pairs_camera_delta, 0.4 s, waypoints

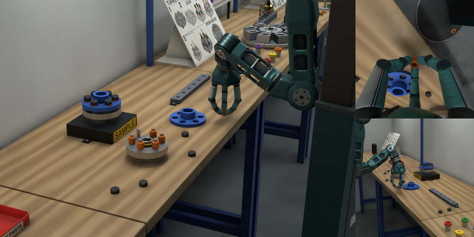R 152 -30 1928, -1 92 39, -6 39 -92, 14, tips 0 -15 152, 13 7 152, -14 8 152. Base. Camera 760, 1 -92 -39

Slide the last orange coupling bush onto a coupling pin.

position x=+1 y=-11 z=-5 rotation rx=+0.0 ry=+0.0 rz=-0.1 grip=-14 thumb thumb_x=+0 thumb_y=+12 thumb_z=-6 index index_x=-16 index_y=-9 index_z=-10 middle middle_x=+16 middle_y=-9 middle_z=-9 | base forward=+0 left=+0 turn_left=+0.0
